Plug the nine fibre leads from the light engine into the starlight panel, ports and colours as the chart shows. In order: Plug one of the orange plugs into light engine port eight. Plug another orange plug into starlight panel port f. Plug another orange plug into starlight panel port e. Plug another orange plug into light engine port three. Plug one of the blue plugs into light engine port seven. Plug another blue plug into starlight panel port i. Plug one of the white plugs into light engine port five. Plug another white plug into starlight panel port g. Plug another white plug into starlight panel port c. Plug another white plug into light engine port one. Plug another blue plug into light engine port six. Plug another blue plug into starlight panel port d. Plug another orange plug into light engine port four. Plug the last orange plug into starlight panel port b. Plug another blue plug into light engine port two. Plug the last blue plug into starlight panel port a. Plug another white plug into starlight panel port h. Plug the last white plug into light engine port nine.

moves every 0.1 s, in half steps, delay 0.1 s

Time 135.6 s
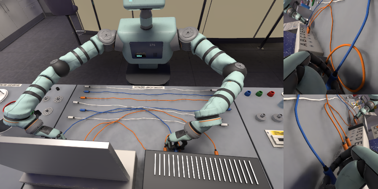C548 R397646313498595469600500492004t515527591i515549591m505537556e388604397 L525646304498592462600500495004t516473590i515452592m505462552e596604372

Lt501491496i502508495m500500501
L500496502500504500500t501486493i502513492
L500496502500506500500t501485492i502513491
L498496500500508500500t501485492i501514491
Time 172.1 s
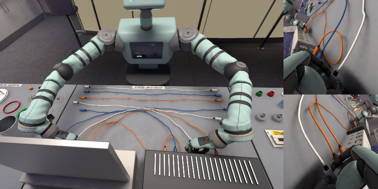C548 R416646308498596472600500496002t514528590i515549591m505537553e394606392 L544646299496596472599500485002t516472590i515452591m505463553e597602373

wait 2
R503496506
hold
Rt501510495i502490494 Lt500490496i502510494
R503496508t500503499i500497499 Lt500497499i501503499
R503496510t500499500i500501500 Lt500501500i500499500
Rt500499500 Li500499500
Rt501499499i500502499 Lt500502499i499498499
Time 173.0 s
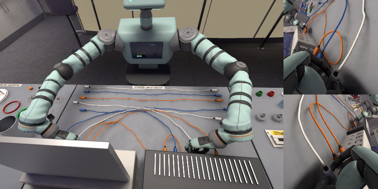C548 R417646309498596472600501496004t513527590i515550592m505537553e393606392 L544646299496596472599500485005t515474591i515451592m505463553e597602373

R502498504t501498500i500502500 Lt500502500i499498499
Rt500496500i499505500m500500502 Lt500505501i499494499m500500502
Rt500495500i499506500m500500505 Lt499505500m500500505
Rt500498500i499507500 Lt499502500
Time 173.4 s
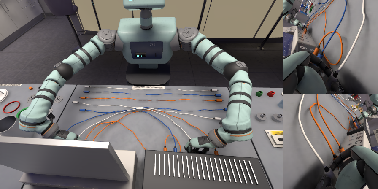C548 R417646309499596472600500496008t514524590i515552591m505537554e393606392 L544646300496596472599500485010t515477591i515447591m505463554e597602373

Rt501500500i499506500m500500505 Lt500499500m500500505
Ri499506501m500500505 Lm500500504
R504494502m500499504 L502496502t500498500m500501504
R504492504 L502492502
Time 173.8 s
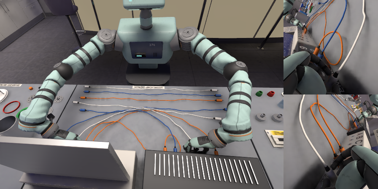C548 R416646309499596472600500496011t514523590i514556591m505537560e393606392 L543646300496596472599500485012t515478591i514444591m505463560e597602372

R505488508 L503486506
R505482512500500500500m500500501 L503480510m500500501
R503474514 L501476514
R501474512i500499500 L501474514
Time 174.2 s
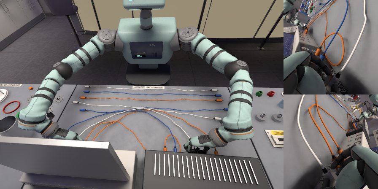C548 R417644310499596472600500496013t514523590i514559592m505536562e392605394 L544644300496596472599500485011t514477591i514444591m505464562e598601373

R501482508i500497500 L501482508
hold
Ri500497500
hold
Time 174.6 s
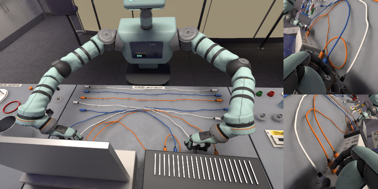C548 R417641311499596472600500496012t514523590i514557592m505536562e391604394 L544641302496596472599500485010t514477591i514444591m505464562e599600374

R502494504i500499500 L500494504
R501480506e512500495 L501480506e490504499
R499464506498498500500e521492494 L501464506498500500500e482502504
R501450506e529476493 L503452506e474490505
